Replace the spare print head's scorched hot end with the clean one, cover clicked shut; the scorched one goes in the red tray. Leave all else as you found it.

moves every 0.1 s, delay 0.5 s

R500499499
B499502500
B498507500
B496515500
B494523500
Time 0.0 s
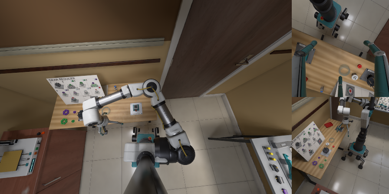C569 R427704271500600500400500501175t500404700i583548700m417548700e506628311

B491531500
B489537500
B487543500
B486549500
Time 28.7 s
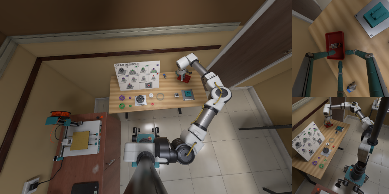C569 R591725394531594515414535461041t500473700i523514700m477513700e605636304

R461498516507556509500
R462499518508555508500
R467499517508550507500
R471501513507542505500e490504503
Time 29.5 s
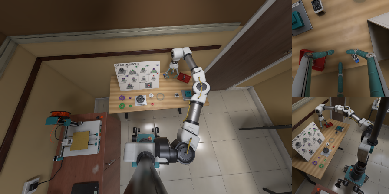C569 R566725398507599493433510574049t500469700i526515700m473516700e585645317

R494502500
hold
hold
hold
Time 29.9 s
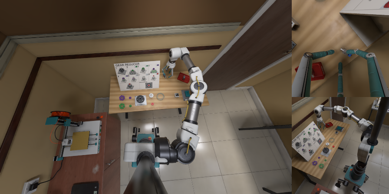C569 R557726402501600498464502593049t500469700i526515700m473516700e582645318

hold
R499505499
R499512499
R499519499
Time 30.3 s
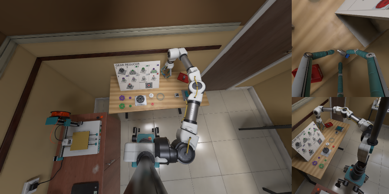C569 R554728403501600498465502594049t500469700i526515700m473516700e581646318

R499522499t500502499i499499499m501499499
R499521498t500506498i494496498m507496498
R499518498t500503500i498499500m502499500
R499513498t500503500i497498500m503498500
R499509499t500499501i501501501m499501501
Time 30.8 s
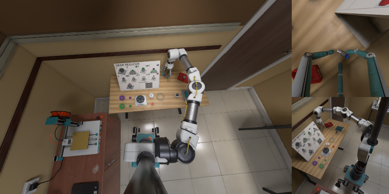C569 R554730403501600498465502594049t500469700i526515700m473516700e581647319

R499504499t500499500
hold
hold
Rt500503500i498499500m502498500
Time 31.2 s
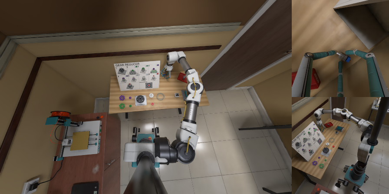C569 R554737403501600498465502594041t500473699i523513699m477513699e580650319

Rt500505500i496498500m504497500
Rt500505500m504497500
Rt500505500i496498500m505498500
Rt500505500i496498500m505498500
Rt500505500i496497500m504498500
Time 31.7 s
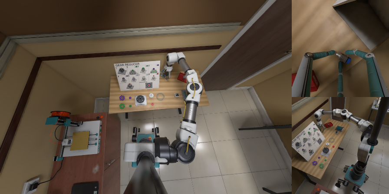C569 R554739403501600499465502594041t500473699i523514699m477514700e580652319

Rt500505500i496497500m504497500
Rt500501500i499499500m501499500
Rt500504498i494497498m507496497
Rt500507497i490495496m511495495
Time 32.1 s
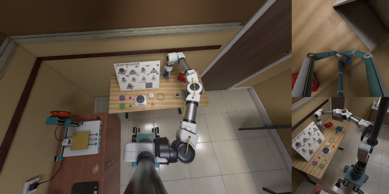C569 R554739403501600499465502594029t500479699i518511699m482510700e580652319

Rm510495496
Rt500505499
hold
R499498498i490496497
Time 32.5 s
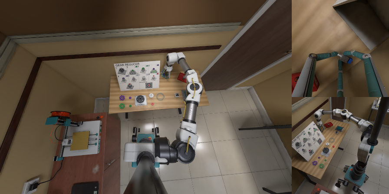C569 R554739403501600499465502594024t500483700i517509700m484509700e580652319

R499496498i490497497m510496497
R499494498
R499492499
R499490499
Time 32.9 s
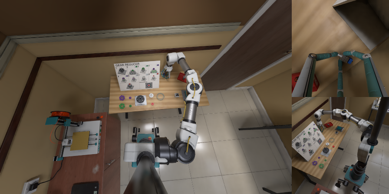C569 R554739403501600499465502594021t500484699i516509699m485508699e580652319

R499489499
R499486498
R499484498
R499480498m511497497
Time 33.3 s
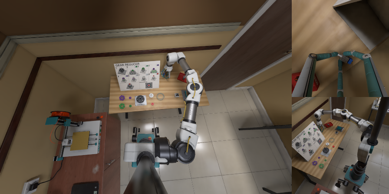C569 R554738403501600499465502594021t500484699i515509699m485508699e580651319

R499476499
R499477499
R500482499
R500490498
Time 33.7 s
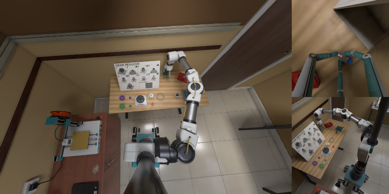C569 R554735403501600499465502594021t500484699i515509699m485508699e580650319

hold
R499497498
hold
hold
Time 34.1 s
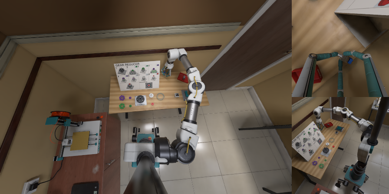C569 R554729403501600499465502594021t500485699i516509699m485509699e581647319

R503498495500494501500
R509498490500486501500
R518499482500473500500t500504499i489497497
R526499474500462500500
R533499468500452500500
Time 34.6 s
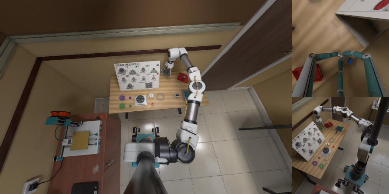C569 R554727403501600499465502594021t500485699i516509699m485509699e581646318

R537499465500446501500
R539500464500442501500
R539500463500441501500
R539500463500440500500
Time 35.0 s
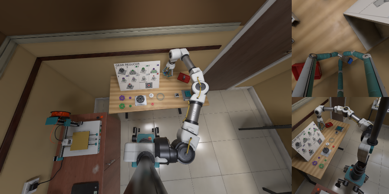C569 R558727400501600499449502586021t500485699i515509699m485509699e585645317

R539499462500440500500e540501467
R539499462500440500500e538501465
R539499462499441500500e535501464
R540500463499441500500
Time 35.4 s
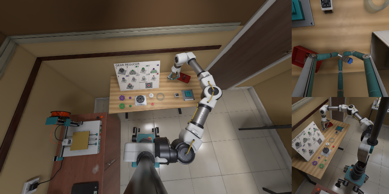C569 R570728390501600500410501543021t500485699i515510699m485509699e601644308

R539500463499441500500
R539500463499440500500t500502499m511497497
R539500463499441500500
R537499465499443500500
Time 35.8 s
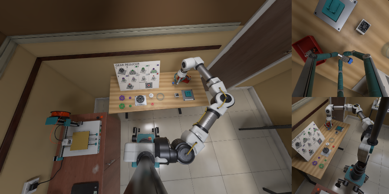C569 R582728378500600501402500478021t500485699i515510699m485509699e615643297

R534499467499447500500i489497496
R529499473499456500500m512497497
R523499478499465500500
R516499484499475500500m511498497
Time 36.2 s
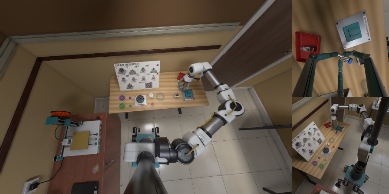C569 R595728367500600500436500423021t500485699i515509699m485509699e625645285

R510499489500482500500e505501490
R505499493e503498493
R502498496500495500500
R500498498
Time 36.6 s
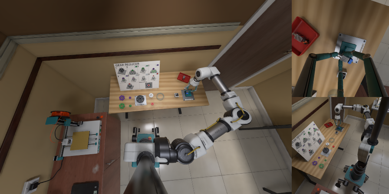C569 R606729357500600499486499401021t500485698i515509699m485509699e632647273

Rt500502500
hold
Ri490498497
hold
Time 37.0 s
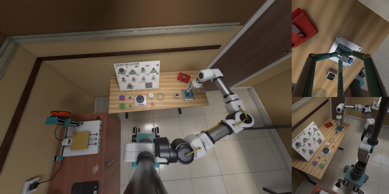C569 R610729354500600499506499400021t500485698i515509699m485509699e634647269

Ri489497497m512498496
hold
hold
R499500499500500501500i489498497m511497497
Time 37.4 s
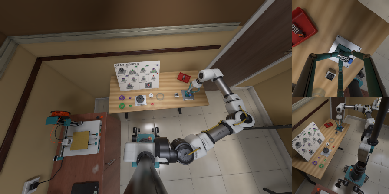C569 R610729354500600499507499400021t500485699i515509699m485509699e634647269

R500502500500499502500
R501504500500499503500
R501505500i489497497
R500505499
R499505499
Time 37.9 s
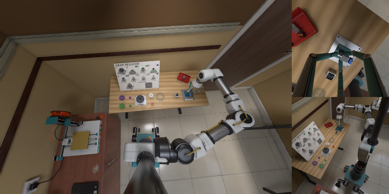C569 R610729354500600499507499400021t500485699i516510699m485509699e634647269

R498505499
R499505499
R499505499
R499505499
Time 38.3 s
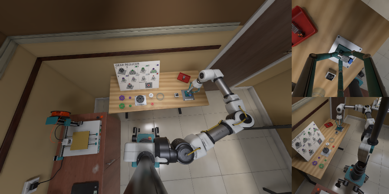C569 R610730354497600499507499400021t500485699i515510699m485509699e634647269

R499504499
hold
hold
Ri491498497m509498497
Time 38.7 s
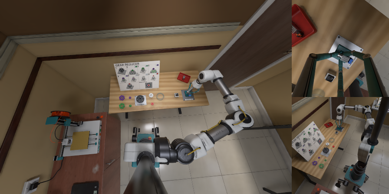C569 R610732354497600499508499400021t500485699i516510699m485509699e634648269

Rt500501500i497499499m503499499
Rt500499500i501500500m499500500
Ri501501500m499501500
Rt500498500i501501500m499501500
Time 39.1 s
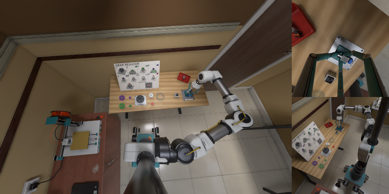C569 R610734354497600499508499400021t500485699i515510699m485509699e634649269

Rt500497500i502502500m498502500
Rt500496500i503502500m497502500
Rt500496500
Rt500496500i501500500
Rm499500500
Ri500500501
